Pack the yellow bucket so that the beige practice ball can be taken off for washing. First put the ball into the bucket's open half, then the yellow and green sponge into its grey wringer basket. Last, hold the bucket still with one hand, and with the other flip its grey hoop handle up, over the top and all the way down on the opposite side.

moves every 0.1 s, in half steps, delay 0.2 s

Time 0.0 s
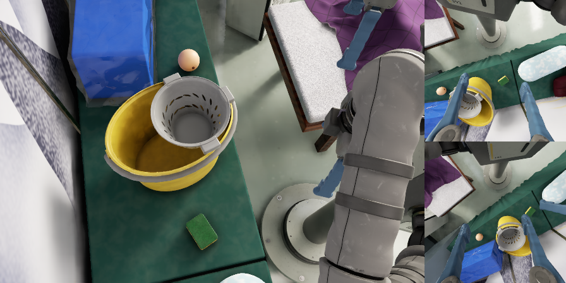C567 R572633361500600500476500403124e620599423 L560653305500600500476500403124e547623230

hold
R489514509500504500500
R474534525499510503500
R456560544497518503500
R443578558497526503500
R434590564497530503500
R430594568498530505493
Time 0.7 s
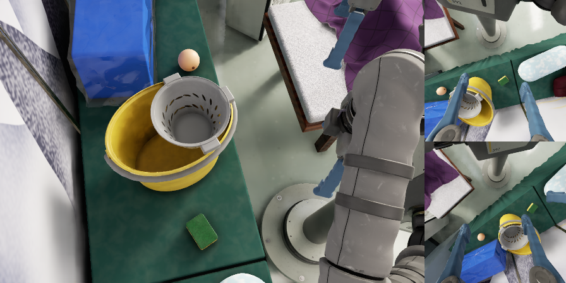C567 R567640366499600499469499405124e619602426 L560653305500600500476500403124e547623230

R430596568497530508500
R431596570497530508500
R430596568497530508500
R430596568499530507500
R430596568499532507500
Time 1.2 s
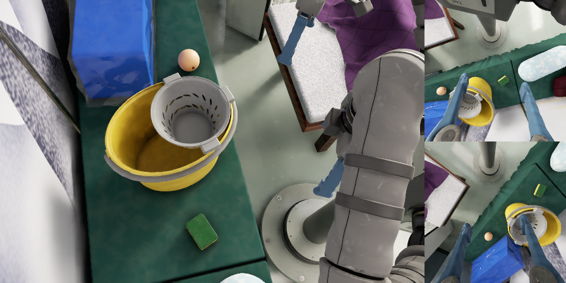C567 R552660381495600498448495414117e614615438 L560653305500600500476500403124e547623230

R431596570499532507500
R431596570499532507500
R431596570499530507500
R431596570501530506500
R433598571501530506495
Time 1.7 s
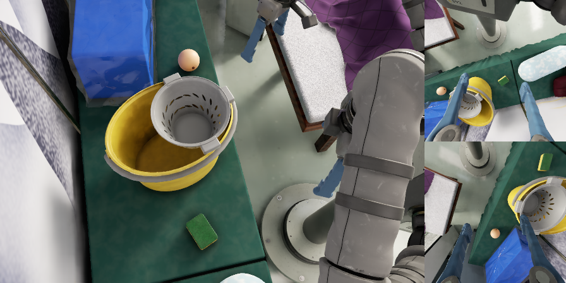C567 R537681396490599498430491429117e610627446 L560653305500600500476500403124e547623230

R433596571503530507500
R433596571503530507500
R431596572503532507500
R431596572503532507500
R431598572503532507500
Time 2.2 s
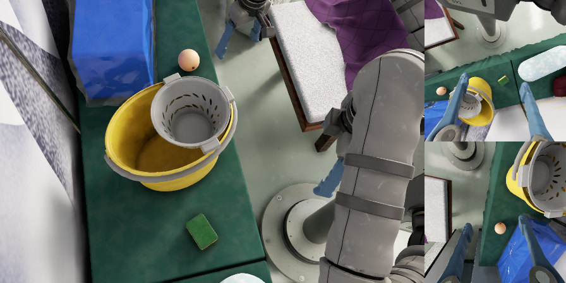C567 R523702411486599502416489446112e606639450 L560653305500600500476500403124e547623230

R433596571503530507500
R433596571503530507500
R433596571503532507500
R433598571503532507500
R435598571504534509500
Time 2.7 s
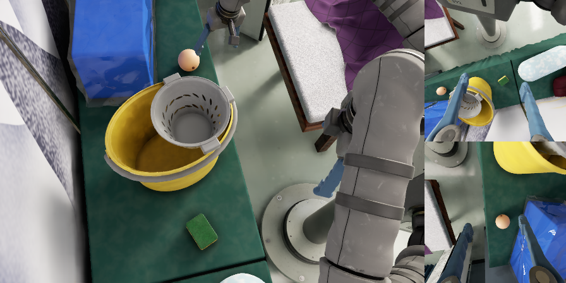C567 R508723426483598507407486467112e599651449 L560653305500600500476500403124e547623230

R438596567504532509500
R444590560504530509500
R450580551501526508500
R459568545501524508500
R470548531501518506500
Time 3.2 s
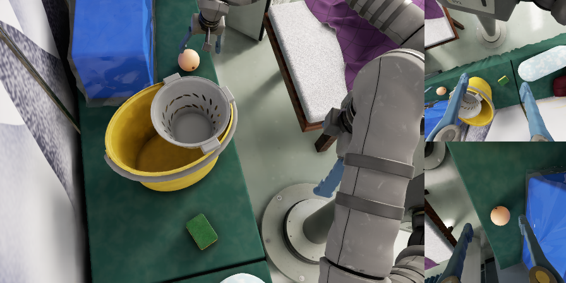C567 R495744441481597513402483490112e590664445 L560653305500600500476500403124e547623230

R481526517
hold
hold
hold
hold
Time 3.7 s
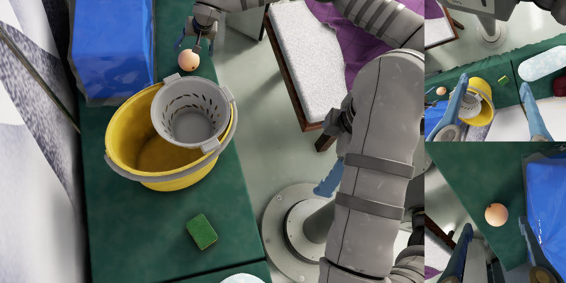C567 R490752446480597515402480499112e585671441 L560653305500600500476500403124e547623230

R494524505495506502500
R488548512488512503500
R484574518485520505500
R480580518483522505500
R481580515484520507500
R481572511484516507500
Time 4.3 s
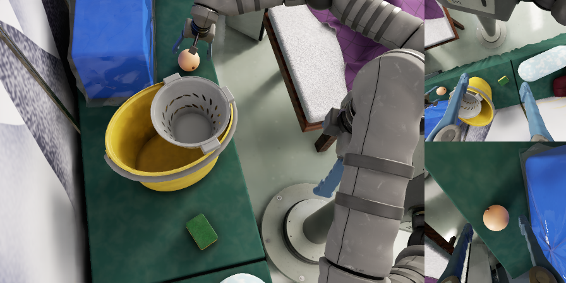C567 R488760448479597510403478508112e584676439 L560653305500600500476500403124e547623230

R485562507488514508500
R488550503490510507500
R493532503
R496514502496504502500
hold
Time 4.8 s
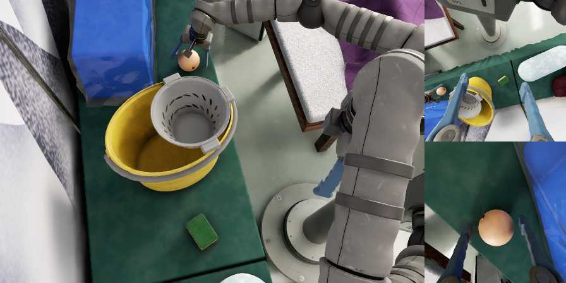C567 R485774450476597503405476521112e580688433 L560653305500600500476500403124e547623230

R500500500500502500460
R500500500500500500460
R500500500500500500460
hold
R500500500500500500461
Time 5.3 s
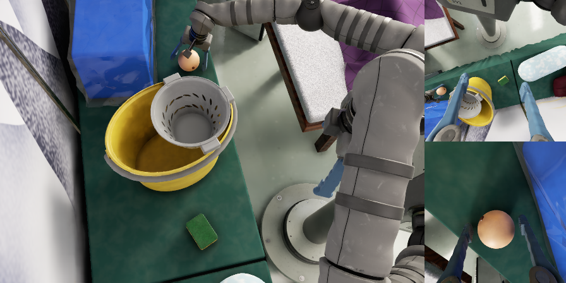C567 R485775450475597502406476523105e579690431 L560653305500600500476500403124e547623230

hold
hold
hold
hold
hold
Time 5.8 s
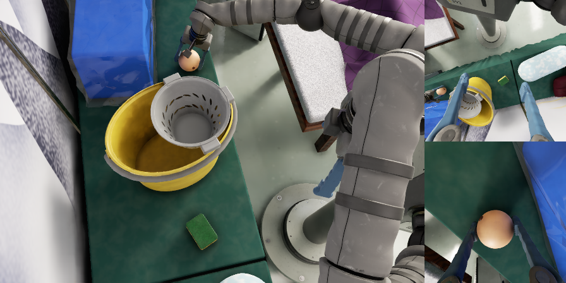C567 R485775450475597502406476523079e579690431 L560653305500600500476500403124e547623230

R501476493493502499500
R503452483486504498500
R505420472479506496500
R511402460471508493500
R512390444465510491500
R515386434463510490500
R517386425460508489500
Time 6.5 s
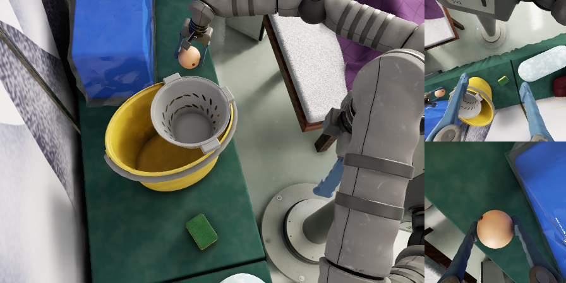C567 R485764446477597493406480528079e581684435 L560653305500600500476500403124e547623230

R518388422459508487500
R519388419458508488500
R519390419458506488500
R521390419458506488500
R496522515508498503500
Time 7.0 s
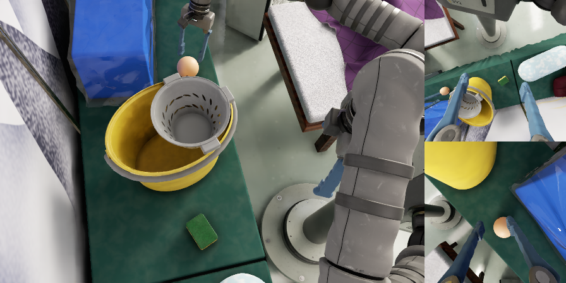C567 R489740431483593467408496538055e582674437 L560653305500600500476500403124e547623230

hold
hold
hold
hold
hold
